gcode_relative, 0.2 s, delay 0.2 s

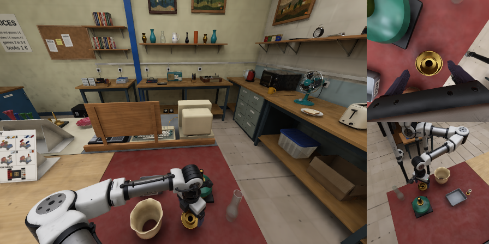R 552 -72 902, 0 -1 -100, -81 -59 0, 96. Base. Camera 260 -10 1503, 87 -10 -49, -11 -99 0

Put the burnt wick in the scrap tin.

G91 G1 X-0.1 Y-0.8 Z3.3 A0.0 B0.2 C0.3 S103.3
